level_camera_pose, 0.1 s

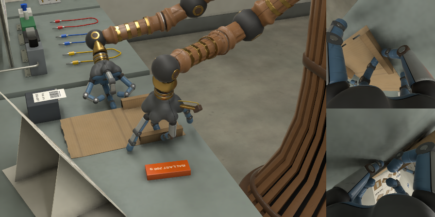R -220 832 1581, 25 67 -70, 22 -74 -63, 14, tips 0 0 179, 34 0 132, 0 34 132, -34 0 132. L -39 819 1348, -9 95 30, 53 30 -79, 16, tips 0 16 176, 116 0 177, -1 -19 178, -119 0 176. Base. Camera 847, -2 47 88, 100 4 0
R445708645525567430522426437014t500500500i500500500m500500500r500500500 L490705587491595530553530421016t500500500i500500500m500500500r500500500 B500500500

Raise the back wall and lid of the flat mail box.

Ri500500501m500500501 L490705587491595531553531421001t500493496m502513493r501500500
